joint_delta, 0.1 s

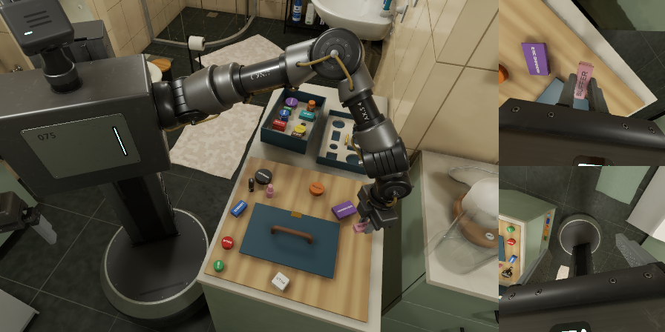R joints 131 19 -85 121 -84 43 -164, 371 -110 330, 0 0 -100, 0 -100 0, 110. L joints -35 126 -12 89 -37 29 19, 410 660 90, 0 0 -100, 100 -6 0, 21. Torso joints 644. Camera 741 224 868, -62 18 -77, 28 96 0

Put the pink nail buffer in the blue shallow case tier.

R500500501501500500501500 L533484450490507508435479
